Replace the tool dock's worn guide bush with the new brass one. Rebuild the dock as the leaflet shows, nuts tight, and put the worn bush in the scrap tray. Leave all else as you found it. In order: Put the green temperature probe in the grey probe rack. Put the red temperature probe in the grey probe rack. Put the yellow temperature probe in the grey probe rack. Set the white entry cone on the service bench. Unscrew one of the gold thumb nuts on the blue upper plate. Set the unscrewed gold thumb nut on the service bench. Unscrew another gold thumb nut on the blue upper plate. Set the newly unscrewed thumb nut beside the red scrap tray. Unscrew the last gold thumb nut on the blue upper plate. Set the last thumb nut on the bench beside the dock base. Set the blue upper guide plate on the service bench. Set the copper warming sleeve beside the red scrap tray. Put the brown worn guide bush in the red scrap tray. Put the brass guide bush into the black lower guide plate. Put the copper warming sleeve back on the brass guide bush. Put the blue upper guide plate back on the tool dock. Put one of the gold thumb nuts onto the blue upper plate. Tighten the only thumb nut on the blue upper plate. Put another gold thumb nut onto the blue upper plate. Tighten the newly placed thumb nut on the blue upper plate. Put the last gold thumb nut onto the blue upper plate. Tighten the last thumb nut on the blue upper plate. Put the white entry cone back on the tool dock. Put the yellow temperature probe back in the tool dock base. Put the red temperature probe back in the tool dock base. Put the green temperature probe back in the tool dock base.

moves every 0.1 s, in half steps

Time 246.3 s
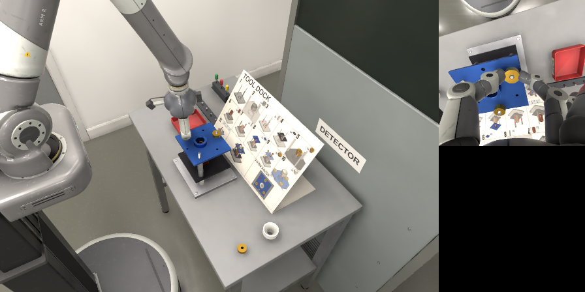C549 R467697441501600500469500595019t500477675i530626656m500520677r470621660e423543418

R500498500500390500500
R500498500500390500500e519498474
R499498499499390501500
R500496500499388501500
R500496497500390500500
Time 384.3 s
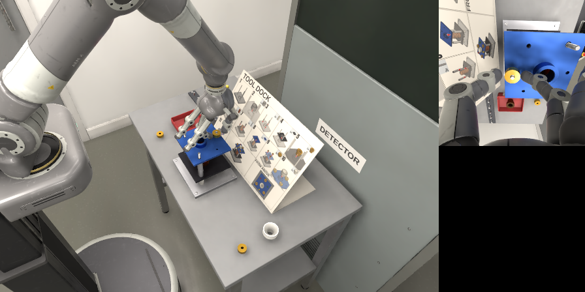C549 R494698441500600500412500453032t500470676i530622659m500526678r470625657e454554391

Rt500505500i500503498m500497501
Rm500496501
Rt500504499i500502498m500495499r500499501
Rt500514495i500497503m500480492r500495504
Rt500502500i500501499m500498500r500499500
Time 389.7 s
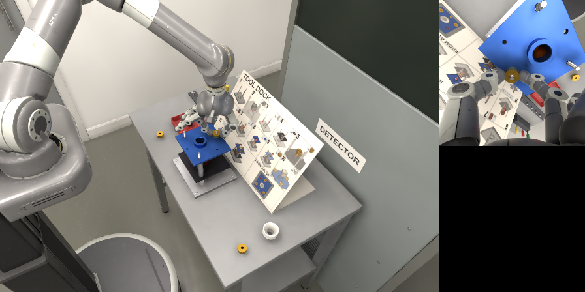C549 R494698441500600500403500524021t500476675i530626655m500521678r470624658e410582461

hold
Rt500506498m500489496
R500496500500490500500t500502499m500496499r500501499
R501490499500450500500t500499500m500501500r500501500
R500486497500406500500t500498500m500502500
R500486497500388500500t500496500m500503500
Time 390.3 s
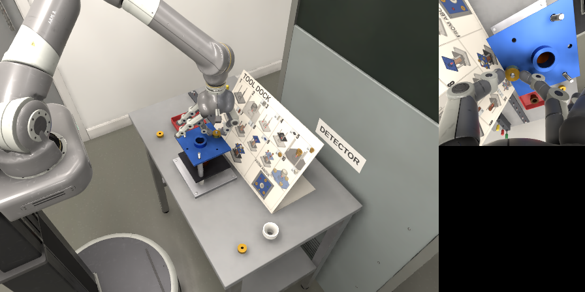C549 R494697441500600500400500498024t500476675i530626655m500523678r470624658e411576457

R500490497500386500500t500495500m500503499r500501500
R500496500499388501500t500497500
R500498500499388501500t500498500i500499501m500503500
R500498500500386500500
R500500500500386500500t500499500
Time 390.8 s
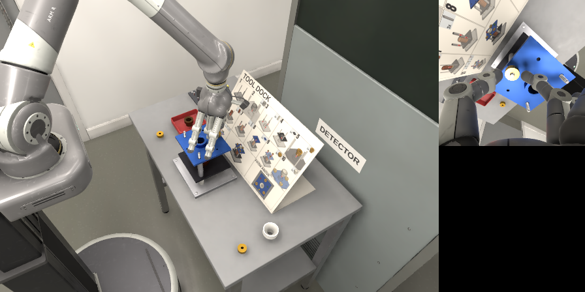C549 R494695441500600500457500410031t500472675i530626655m500527678r470624658e419562445

R499500499500388500500i500499501r500501499
R500498500501388501500
R500498500501388501500
R500500500500388500500r500502498
R500500500500388500500
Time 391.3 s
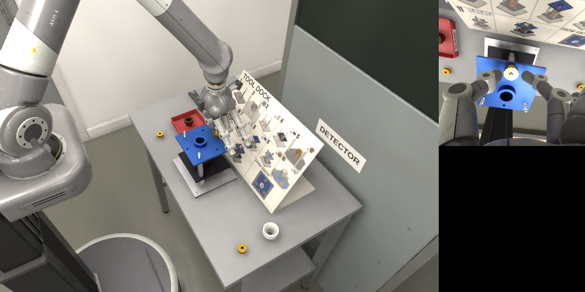C549 R494695441500600500569500428033t500471675i530625657m500528678r470623659e427554432

R500500500500388500500
R500498500500388500500r500503497
R499500499500390500500
R500500500501388501500
R500500500500388503500e522494468
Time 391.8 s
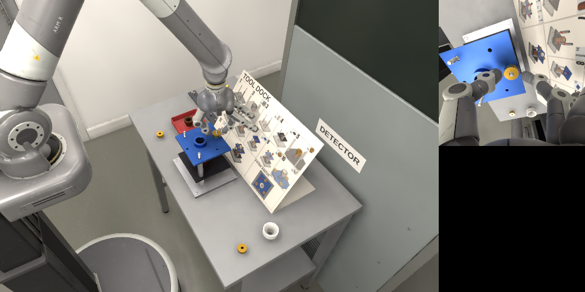C549 R494695441500600500596500527033t500471675i530625657m500528678r470622659e434550420

R500498500499388501500
R499500501500388500500
R500500500500388500500
R500500497500388500500
R500500500500388500500
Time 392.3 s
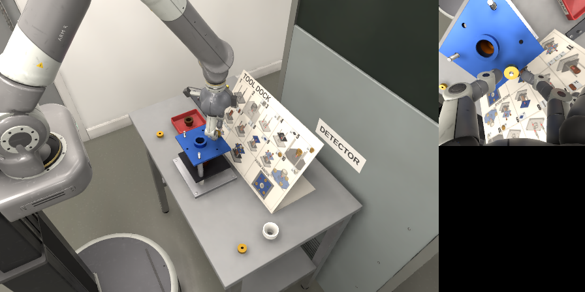C549 R494695441500600500520500598033t500471675i530625657m500528678r470622659e440549411

R500500500500388500500
R500500500500388500500
R499500499500388503500
R500500500499388501500
R500502500500388500500
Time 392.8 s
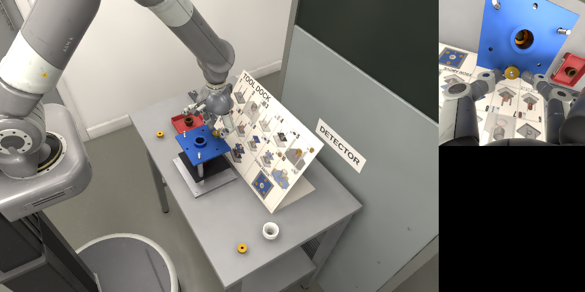C549 R494695441500600499422500563033t500471675i530625657m500528678r470622659e446550401

R499506499501388501500e519508471
R501510499501388501500
R500512500500388500500
R500514500500396500500
R500508500500436500500
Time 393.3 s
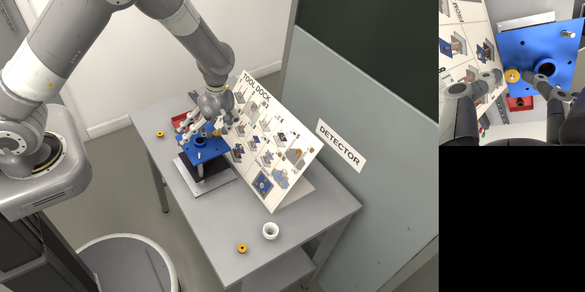C549 R494698441500600500408500462032t500471675i530625657m500527678r470622659e453553392

R500502500500480500500
hold
hold
Rt500504500m500496500r500502498
hold
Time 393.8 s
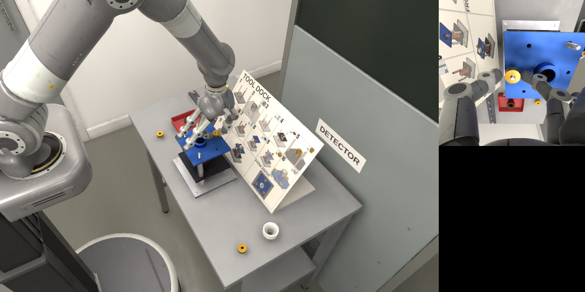C549 R494698441500600500411500454030t500471675i530625657m500525678r470622659e453554392

hold
R500500500t500504500m500501500r500503497
hold
Rt500505499i500499501m500491497r500503497
Rt500517493i500496504m500470487r500500499
Rt500529486i500493506m500453474r500497503
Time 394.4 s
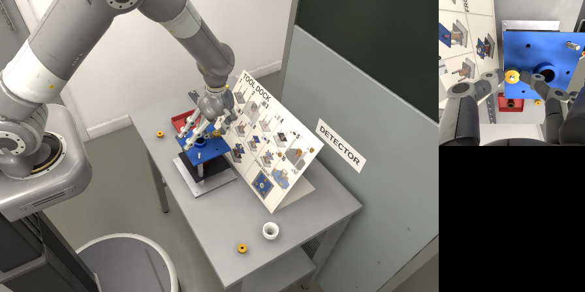C549 R494698441500600500411500454021t500477675i530623658m500521677r470619662e453554392

R500500500t500532484i500492506m500452471r500494505
Rt500531485i500492506m500454473r500493505
Rt500529486i500492506m500456475r500493505
Rt500528487i500492505m500457477r500494504
Rt500527488i500492505m500458478r500494504
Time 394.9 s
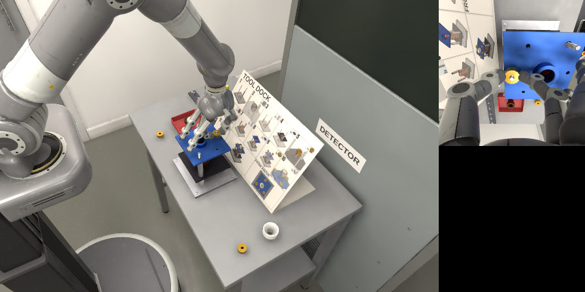C549 R494698441500600500411500454019t500478675i530610668m500520677r470610669e453554392

Ri500514489r500514489
Ri500514489r500515489
Ri500514490
Ri500507494r500508493
Rm500458477
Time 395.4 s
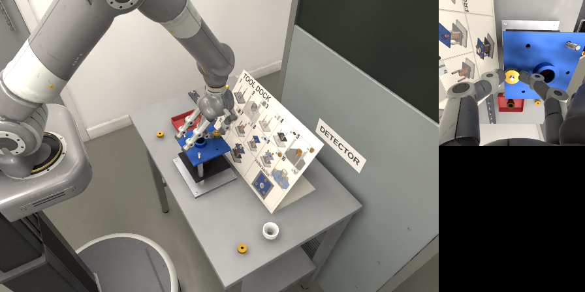C549 R494698441500600499411500454019t500478675i530626656m500520677r470625657e453554392

hold
Ri500502498
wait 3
R500500500501548499500
R500500500501598499500
R500498500500614500500
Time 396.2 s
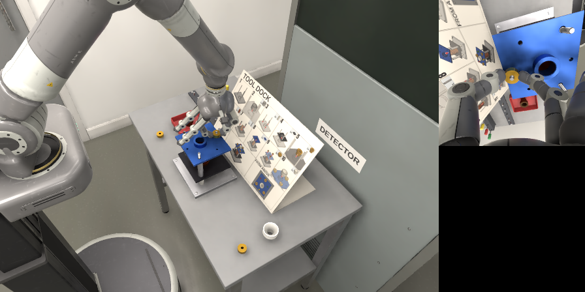C549 R494698441500600500402500478019t500478675i530624658m500520677r470627655e451553395

R501498501500614500500
R501500501500616500500
R501500501499614499500
R501498501499614499500
R501498501500614500500e473496542
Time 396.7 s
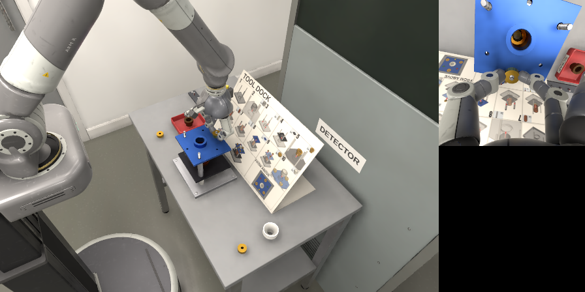C549 R494698441500600500446500584019t500477675i530624658m500520677r470627655e446551404

R501500501500614500500
R501500501499614499500
R503498500499614499500
R503500500500614500500
R503500500500614500500
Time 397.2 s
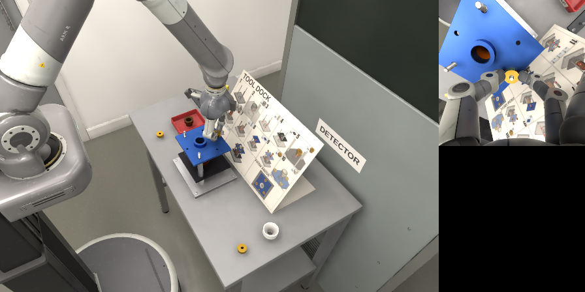C549 R494699441500600500551500586019t500477675i530624657m500520677r470627655e440551415

R503500500500614500500
R503500500499614499500
R501500499499614499500
R501500499500614500500
R501500499500614500500
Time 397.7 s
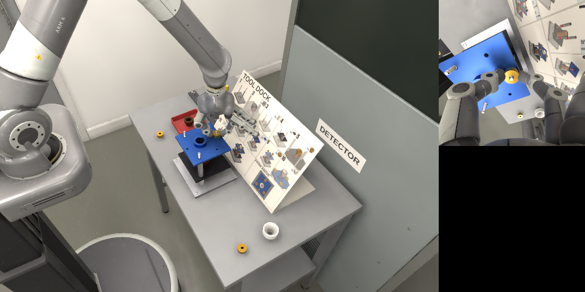C549 R494699441500600500600500493019t500477675i530624657m500520677r470627655e433553425

R501500499500614500500e470518550
R501500499500614500500
R501500499500614500500
R501500499500614500500
R500500500499614501500
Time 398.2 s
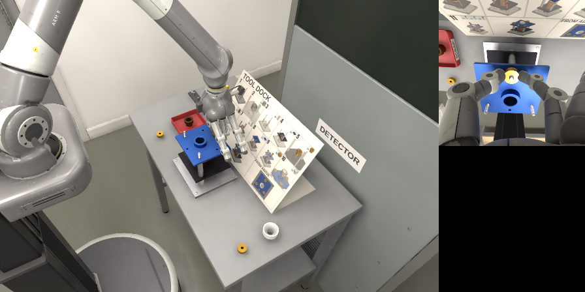C549 R494699441500600501539500408019t500477675i530624657m500520677r470627655e425559438

R500500500499606501500
R500498500500566500500
hold
R501500499500502500500
hold
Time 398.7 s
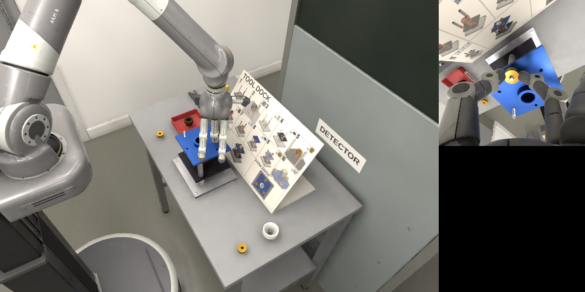C549 R494699441500600500489500401019t500477675i530624657m500520677r470627655e421563444

R500498500500508500500
R500500500500548500500
R500500500500584500500
R500498500500562500500
R500500500500524500500
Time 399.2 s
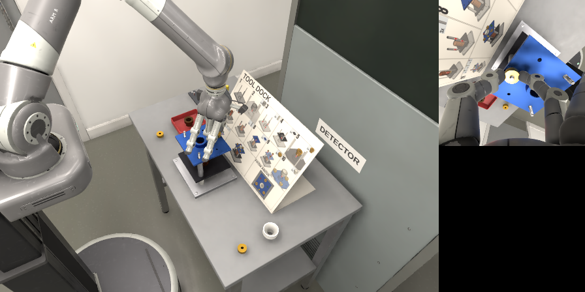C549 R494698441500600500450500414020t500477675i530624657m500521677r470627655e418567449

hold
hold
R500498500t500521491i500502498m500467484
Rt500507498i500501499m500488496
R500496500t500499500i500501500m500501500
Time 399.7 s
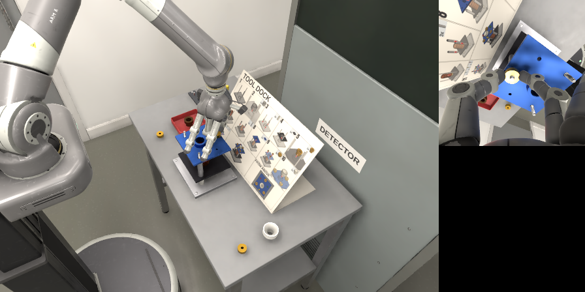C549 R494698441500600500448500415021t500477675i530624658m500522678r470627655e418567449

Rt500498500m500501500
R499494499t500497500m500502500
R499488499t500496500m500502500
R499480499t500494500m500505499r500499501
R497472500500498500500m500505500
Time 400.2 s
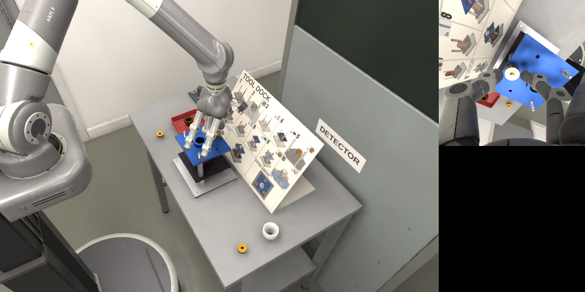C549 R494695441500600500448500415032t500471675i530624658m500526678r470626656e417565448

R493458504500488500500
R486450508500474500500r500499501
R474454516499448501500
R461468526499424501500
R455482528499412501500
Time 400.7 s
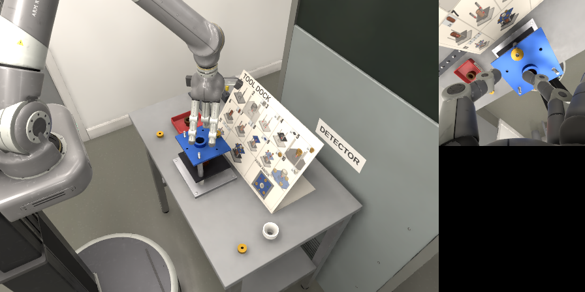C549 R487684445501600500492500400037t500469675i530624657m500529678r470625657e410554441

R452494528500410503500
R454504530501412501500
R454510530500412500500
R454514530500412500500
R454516530500412500500
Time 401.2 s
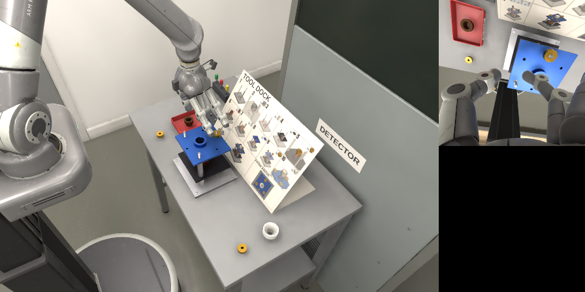C549 R474686453500600500571500430037t500469675i530624657m500529678r470625657e408547432

R455520528500412500500
R454524530500412503500e503496494
R454526530500412503500
R454528530500410500500
R455530528500412500500
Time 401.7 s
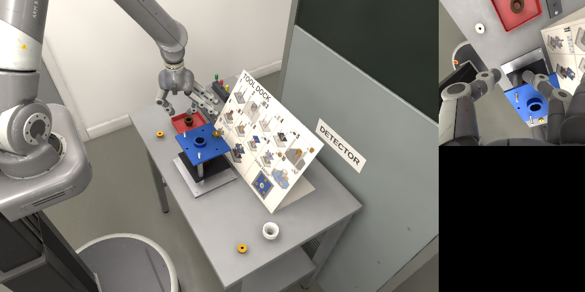C549 R461693462500600499600500509037t500469675i530624657m500529678r470625657e410546430

R454532530501412501500
R454538530501412501500
R452542528500412500500
R452544528500412500500
R452548528501412501500
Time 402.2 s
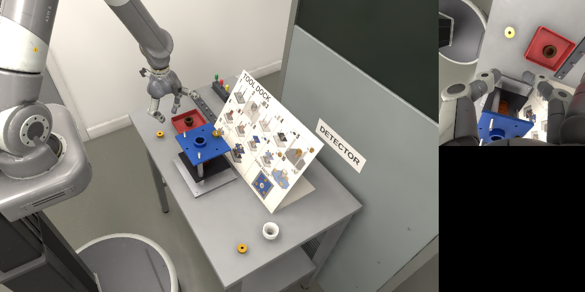C549 R448705470500600499558500582037t500469675i530624657m500529678r470625657e414549433

R455556528501412501500
R457564527501414501500
R460572527500422500500
R467576523501434499500
R477566513503458500500
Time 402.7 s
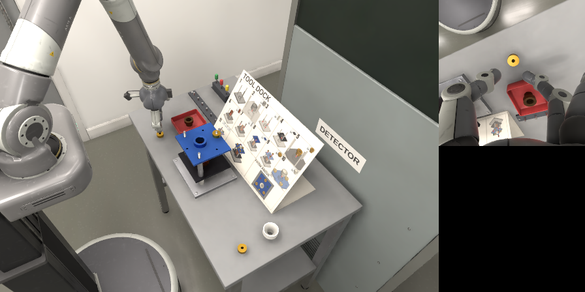C549 R438724477500600499488501599037t500469675i530624657m500529678r470625657e421562443

R489550505501482501500
R496534501501494501500
R500522500
R501510499
R501506499
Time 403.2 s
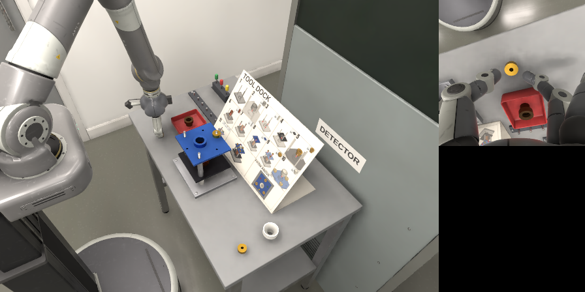C549 R437731478500600500484500599037t500469675i530624657m500529678r470625657e424568447

hold
hold
hold
R499512499
R499524499
R499528499
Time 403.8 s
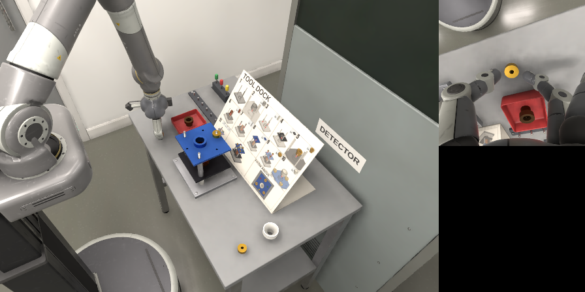C549 R437734477500600500484500599037t500469675i530624657m500529678r470625657e424571449

R499524499
R500514500
hold
R500500500
hold
Rt500503500m500496500
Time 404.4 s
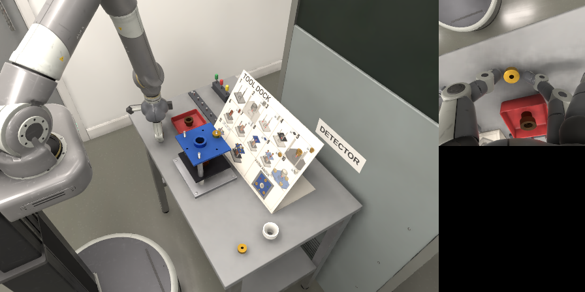C549 R437737477500600500484500599037t500469675i530624657m500529678r470625657e425574450

Rt500504500m500495500
hold
Rt500504500m500495500
Rt500504500
Rm500494498r500499501
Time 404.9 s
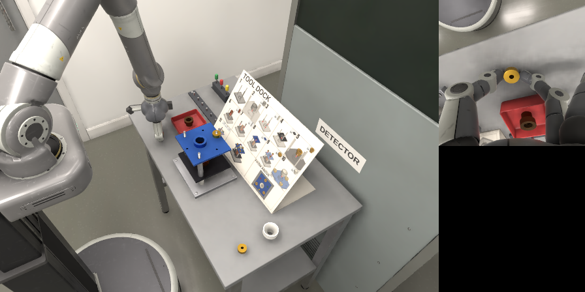C549 R437737477500600500484500599026t500474675i530624657m500523678r470625657e425574450

Rt500511496i500497502m500482493r500496503
Rt500519493i500493506m500470487r500492506
Ri500490508r500492507
R500496500i500492506m500474489r500492506
R500492500t500513496i500493505m500482493r500492506
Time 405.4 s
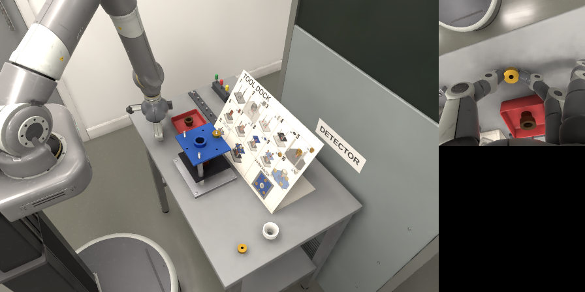C549 R437737477500600500484500599021t500475675i530610669m500520677r470615665e425574450

R500486500t500507498i500496503m500490497r500491507
R501480499t500505499m500492498r500496503
R503466494499494499500m500492498
R507452490500486500500t500507498m500490497
R516434479500468500500m500489496
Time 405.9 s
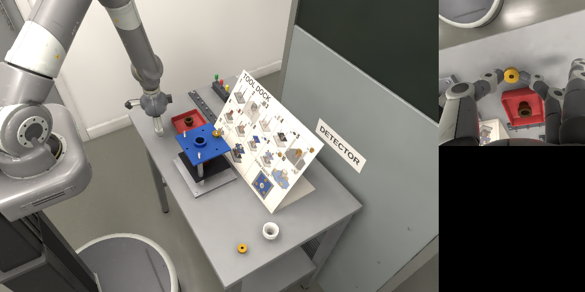C549 R438727476500600500475500597023t500475675i530607671m500521678r470608670e424567446

R528422465500448500500t500509497m500488496
R538416456500430500500
R545416449499420501500m500487495e528438407
R547420445499414501500m500487496e527444403
R545428446499414501500e527454403
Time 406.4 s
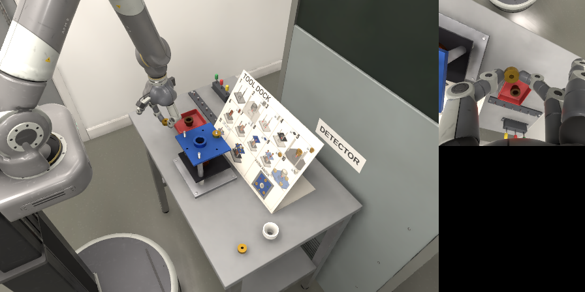C549 R449705463500600501418500557022t500475675i530607671m500521678r470608670e430550423

R544436448499418501500t500508498m500488496e523464407
R544442450500420500500t500507498m500489496e517470413
R542448452500422500500
R542452452497424500500t500506498m500490497
R540460452497426500500m500491497
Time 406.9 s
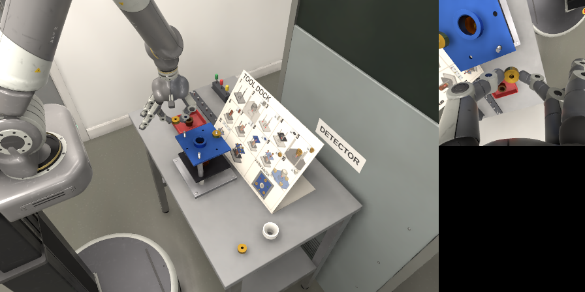C549 R461690449500600500401500484022t500475675i530607671m500521678r470608670e434541399

R538466453500426500500
R534480460500438500500t500505498m500492497
R523498472499456501500
R515514486499476501500t500505499
R504520496500492500500t500506498m500490497
